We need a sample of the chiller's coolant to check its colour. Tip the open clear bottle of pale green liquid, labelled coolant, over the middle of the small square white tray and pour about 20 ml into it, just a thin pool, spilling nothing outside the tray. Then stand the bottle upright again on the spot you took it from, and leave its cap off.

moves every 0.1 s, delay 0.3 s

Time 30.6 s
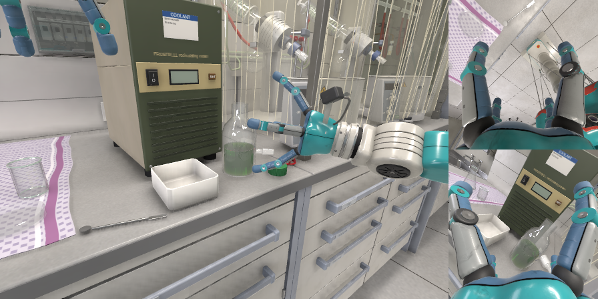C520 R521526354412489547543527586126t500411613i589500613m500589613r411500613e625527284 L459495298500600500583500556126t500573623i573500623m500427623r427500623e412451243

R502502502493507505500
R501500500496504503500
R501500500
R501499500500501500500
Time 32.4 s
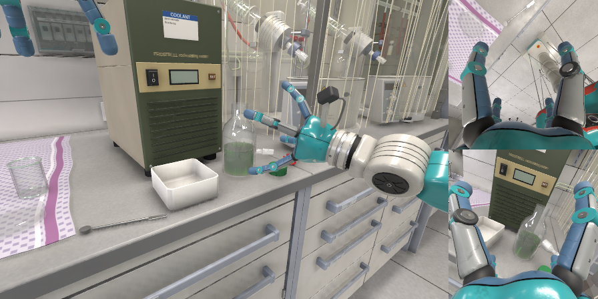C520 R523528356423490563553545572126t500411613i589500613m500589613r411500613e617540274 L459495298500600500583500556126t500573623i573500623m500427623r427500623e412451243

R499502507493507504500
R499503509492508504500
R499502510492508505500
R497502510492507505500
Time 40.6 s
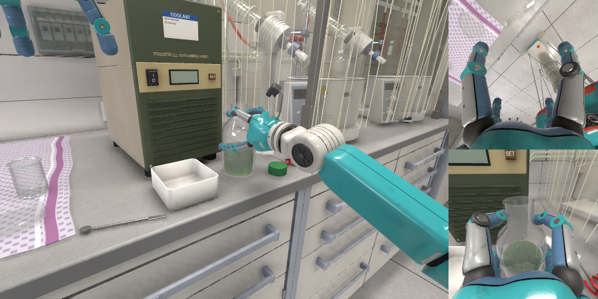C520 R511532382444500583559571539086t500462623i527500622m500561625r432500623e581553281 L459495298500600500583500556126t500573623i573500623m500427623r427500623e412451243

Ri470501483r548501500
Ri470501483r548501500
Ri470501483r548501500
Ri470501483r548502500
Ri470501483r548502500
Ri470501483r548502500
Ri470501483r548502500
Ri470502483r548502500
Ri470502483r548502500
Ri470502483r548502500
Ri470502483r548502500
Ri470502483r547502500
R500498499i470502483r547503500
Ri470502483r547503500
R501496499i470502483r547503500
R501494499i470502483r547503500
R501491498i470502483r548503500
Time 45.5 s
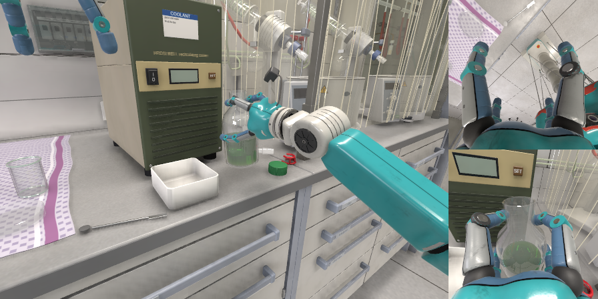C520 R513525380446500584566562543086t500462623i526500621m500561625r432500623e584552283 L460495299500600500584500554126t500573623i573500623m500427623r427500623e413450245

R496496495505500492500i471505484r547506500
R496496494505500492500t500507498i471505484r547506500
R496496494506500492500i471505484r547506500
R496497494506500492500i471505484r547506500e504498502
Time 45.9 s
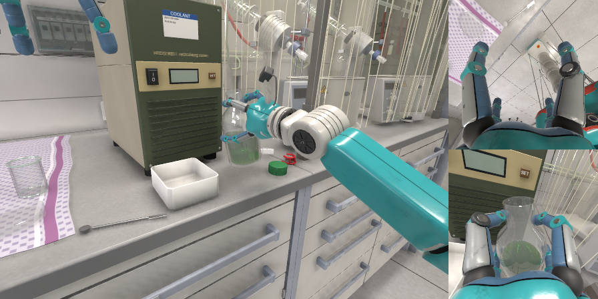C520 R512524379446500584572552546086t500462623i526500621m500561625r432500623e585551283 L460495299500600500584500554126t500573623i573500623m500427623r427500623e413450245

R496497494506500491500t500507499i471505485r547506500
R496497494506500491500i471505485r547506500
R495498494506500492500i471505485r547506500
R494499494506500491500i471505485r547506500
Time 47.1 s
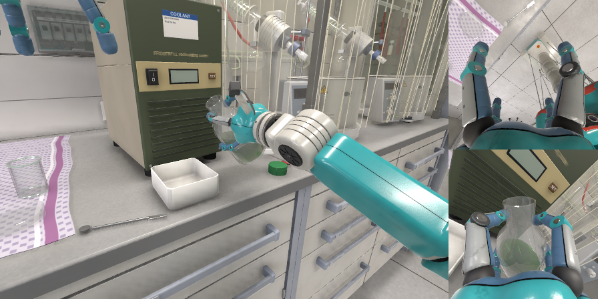C520 R505526372446500584584508554086t500462623i526500621m500561625r432500623e585551283 L460495299500600500584500554126t500573623i573500623m500427623r427500623e413450245

R494503494506500491500i472505485m499456497r548507500e500499501
R493503493506500491500i472505485m499455497r548507500e499500500
R493503493506500491500i472505485m499455497r548507500e498500500
R493503494506500491500i472505485m499455497r548507500e498501500
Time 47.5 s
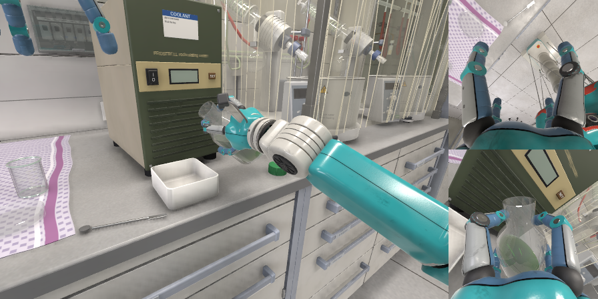C520 R502528370446500584584493554086t500462623i526500621m500561625r431500623e585551283 L460495300500600500584500554126t500573623i573500623m500427623r427500623e413450245

R494503494506500492500i472505485m499456497r548507500e499501499
R495503493505500492500i472505485m499457497r548507500
R496503493504500492500i472505485m499456497r548507500
R496502494504500493500i472506485m499456497r548507500
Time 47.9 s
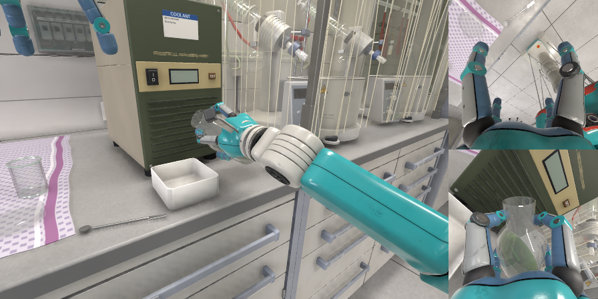C520 R499531368446500584582478553086t500462623i526500621m500561625r431500623e584552282 L460495299500600500584500554126t500573623i573500623m500427623r427500623e413450245

R496502495504500494500i472506485m499456497r548507500
R497501495504500495500i472506485m499456497r548507500
R497501496504500495500i472506485m499456497r548507500
R497501496503500496500i472506485m499456497r548507500
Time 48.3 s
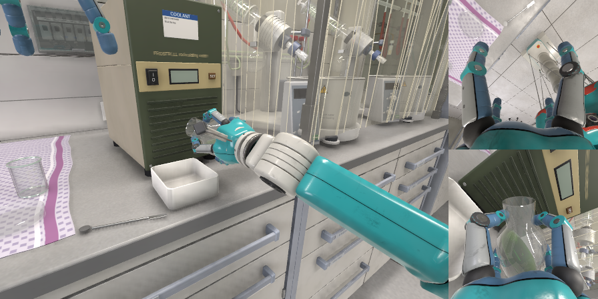C520 R494533365445501583579468553086t500462623i526500621m500561625r431500623e582552282 L459495298500600500583500556126t500573623i573500623m500427623r427500623e412450243

R498500497502500497500i472506485m499456497r548507500
R498499498502500497500i472506485m499456497r548507500
R499499498i472506485m499456497r548507500
Ri472506485m499456497r548507500
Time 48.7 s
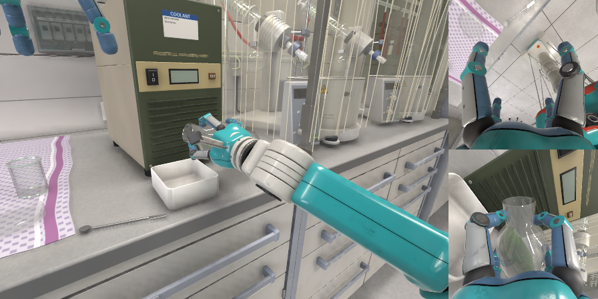C520 R495534365446500584578462550086t500462623i526500621m500561625r431500623e582553281 L460495299500600500584500554126t500573623i573500623m500427623r427500623e413450245

Ri472506485m499456497r548507500
Ri472506485m499456497r548508500
R500497499i472506485m499456497r548508500
Rt500505499i472506485m499456497r548508500
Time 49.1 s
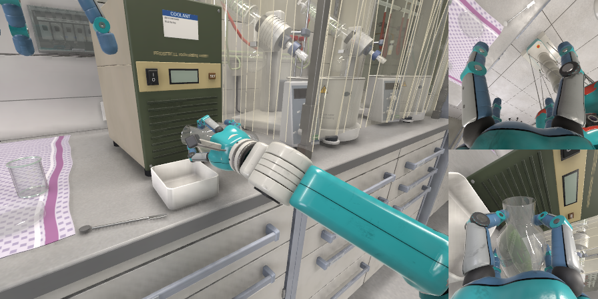C520 R495535364446500584577461550086t500462623i526500621m500561625r431500623e582553280 L460495299500600500584500554126t500573623i573500623m500427623r427500623e413450245

R500497499501500498500i472506485m499456497r548508500
Ri472506485m499456497r548508500
Ri472506485m499456497r548508500
Ri472506485m498456497r548508500
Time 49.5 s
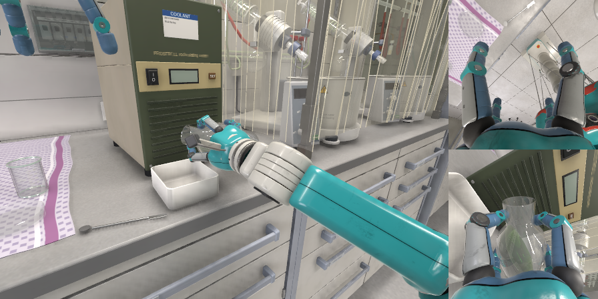C520 R495535364446501584577461550086t500462623i526500621m500561625r431500623e582553281 L460495299500600500584500554126t500573623i573500623m500427623r427500623e413450245

R501497499502500498500i472506485m498456497r548508500
R501498499502500497500i472506485m498456497r548508500
R500498498502500497500i472506485m498456497r548508500
R500498498502500497500i472506486m498456497r548508500
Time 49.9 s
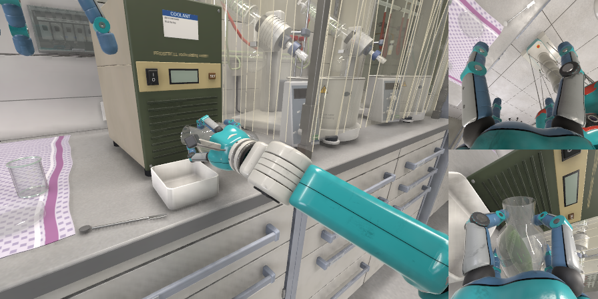C520 R495535364446500584577460550086t500461623i526500621m500561625r431500623e582553281 L460495299500600500584500554126t500573623i573500623m500427623r427500623e413450245

R500498498502500497500i472506486m498456497r548508500
R500498499502500497500i472506486m498456497r548508500
R500497500503500497500t500516496i462500479m500451491r555500493
R500497500503500497500t500520493i460500478m500450489r557500491
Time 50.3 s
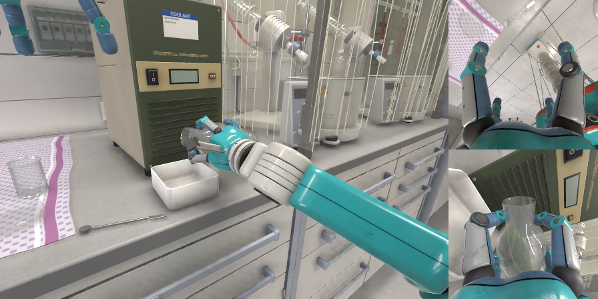C520 R495535364446501584575456549086t500461623i526500621m500561625r431500623e583553281 L460495299500600500584500554126t500573623i573500623m500427623r427500623e413450245

R500498499502500497500t500520493
R500498499502500497500t500520493i459500476m500450489r557500491
R500498499502500497500t500520493i458500475m500450489
R500497499502500497500t500521493
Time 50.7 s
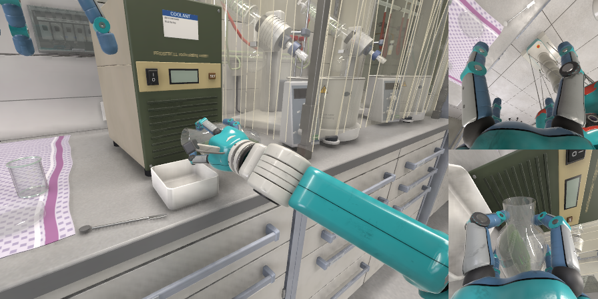C520 R495536364446500584574453548083t500463622i526500623m500560623r433500621e583552281 L460495299500600500584500554126t500573623i573500623m500427623r427500623e413450245

R500497499502500497500
hold
R501498498502500498500
hold
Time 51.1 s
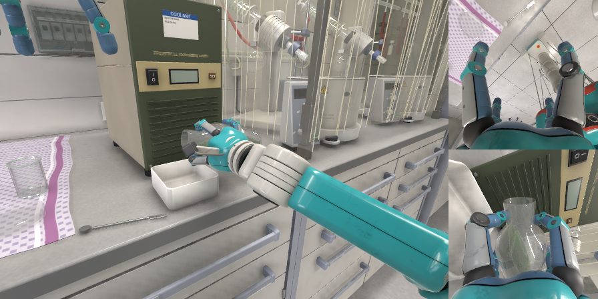C520 R495536365446500584573450547082t500463622i525500623m500559623r433500620e583552282 L460495299500600500584500554126t500573623i573500623m500427623r427500623e413450245

R500498498501500498500
R500497499e503498504
Re503498504
hold
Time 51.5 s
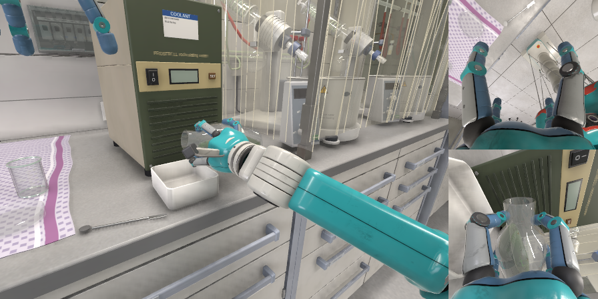C520 R495536364446500584572448546082t500463622i525500623m500559623r433500620e583552282 L460495299500600500584500554126t500573623i573500623m500427623r427500623e413450245

hold
hold
hold
hold
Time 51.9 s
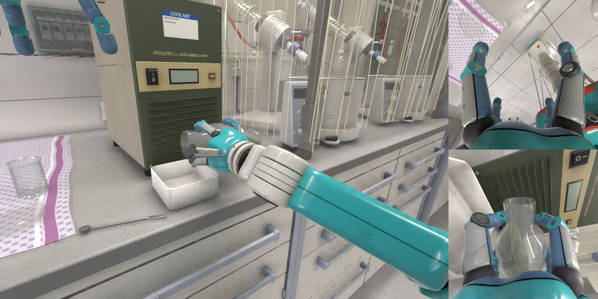C520 R495536364446500584572448546082t500463622i525500623m500559623r433500620e583552283 L460495299500600500584500554126t500573623i573500623m500427623r427500623e413450245

hold
hold
hold
hold
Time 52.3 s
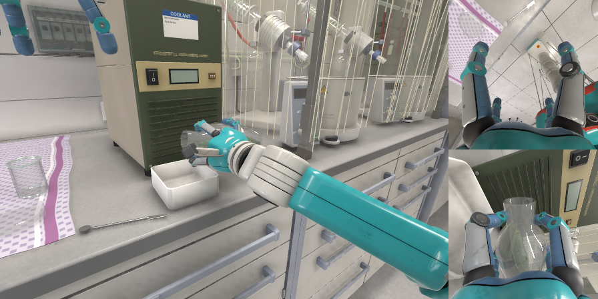C520 R495536364446500584572448546082t500463622i525500623m500559623r433500620e583552283 L460495299500600500584500554126t500573623i573500623m500427623r427500623e413450245

hold
hold
R500497499501500498500
R500497499502500497500
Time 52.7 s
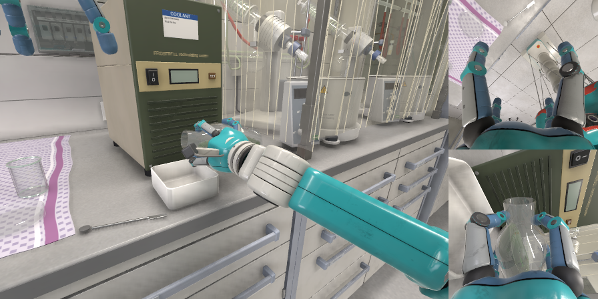C520 R495536364446500584572448546082t500463622i525500623m500559623r433500620e584552283 L460495299500600500584500554126t500573623i573500623m500427623r427500623e413450245

R500496499
R501496499502500498500
hold
R500497498501500498500
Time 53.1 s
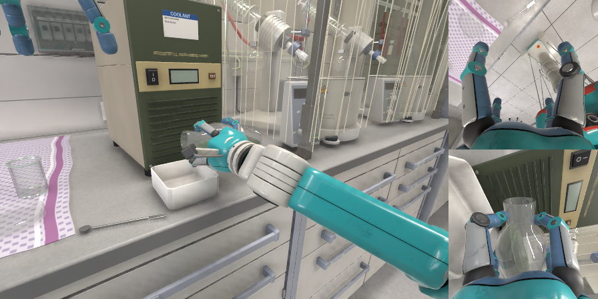C520 R494536365446500584571446546082t500463622i525500623m500559623r433500620e584552283 L460495299500600500584500554126t500573623i573500623m500427623r427500623e413450245

hold
R500497499
hold
hold
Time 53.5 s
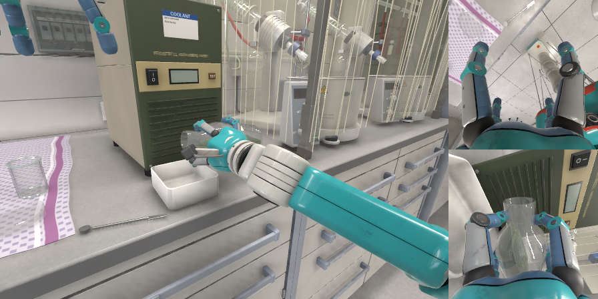C520 R494535364446500584570445545082t500463622i525500623m500559623r433500620e584552283 L460495299500600500584500554126t500573623i573500623m500427623r427500623e413450245

hold
hold
hold
hold
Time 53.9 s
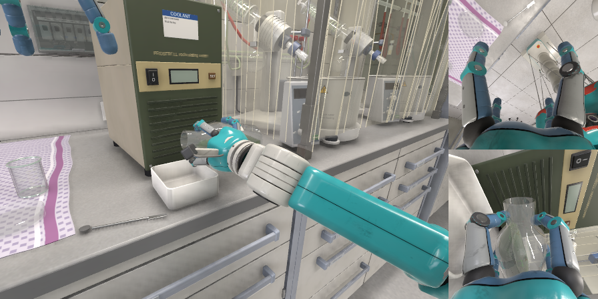C520 R494535365446500584570445545082t500463622i525500623m500559623r433500620e584552283 L460495299500600500584500554126t500573623i573500623m500427623r427500623e413450245

hold
hold
hold
R501496499501500498500
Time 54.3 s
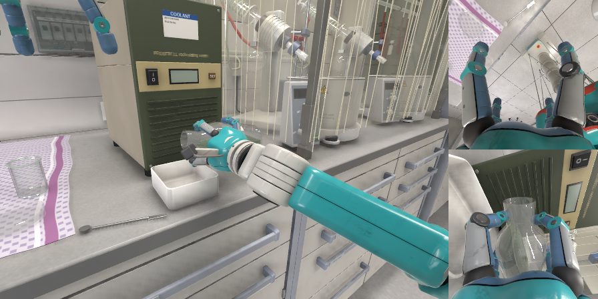C520 R494535365446500584570445545082t500463622i525500623m500559623r433500620e584552283 L460495299500600500584500554126t500573623i573500623m500427623r427500623e413450245

hold
hold
hold
hold
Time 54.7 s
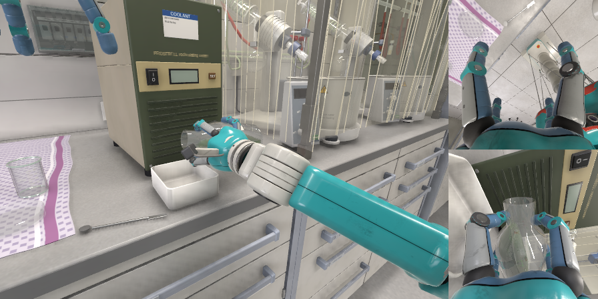C520 R495535365446501584570445545082t500463622i525500623m500559623r433500620e584551284 L460495299500600500584500554126t500573623i573500623m500427623r427500623e413450245

hold
hold
R500497498
R500497498502500498500
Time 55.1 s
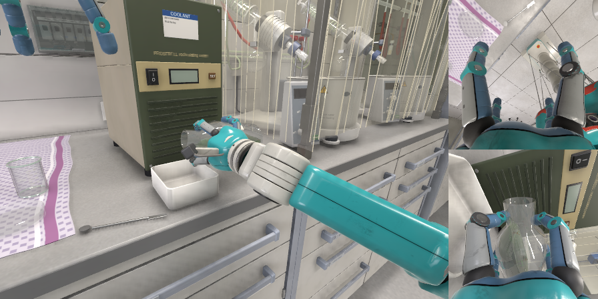C520 R495535365446501584570445545082t500463622i525500623m500559623r433500620e584551284 L460495299500600500584500554126t500573623i573500623m500427623r427500623e413450245

hold
hold
hold
hold
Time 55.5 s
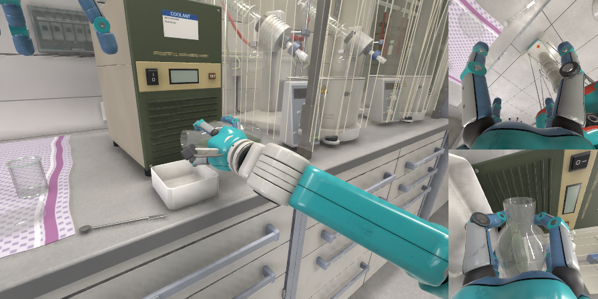C520 R494535364446500584569444545082t500463622i525500623m500559623r433500620e584551284 L460495299500600500584500554126t500573623i573500623m500427623r427500623e413450245

hold
hold
hold
hold
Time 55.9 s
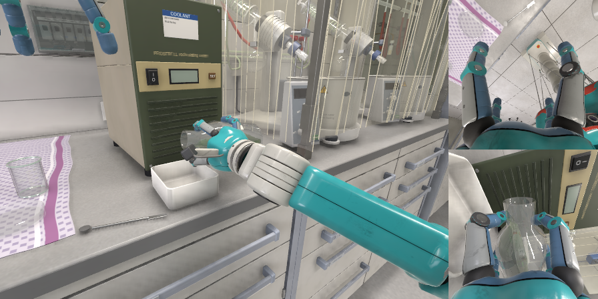C520 R494535364446500584569444545082t500463622i525500623m500559623r433500620e584551284 L460495299500600500584500554126t500573623i573500623m500427623r427500623e413450245

hold
R500497499501500498500
hold
hold
